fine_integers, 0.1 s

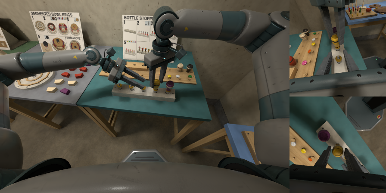R 488 -63 106, 0 0 -100, -56 83 0, 50. L 498 12 92, -11 -84 -53, -99 13 0, 42. Base. Camera 129 0 470, 59 0 -80, 0 -100 0
48802,-6298,10607,9221,-30015,-22,5004,49795,1215,9209,14844,-16883,8191,4216,0,0,0

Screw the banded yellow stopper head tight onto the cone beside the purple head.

48806,-6361,10538,18057,-25717,13,5003,49799,1217,9207,14846,-16885,8185,4216,-13,-1,1
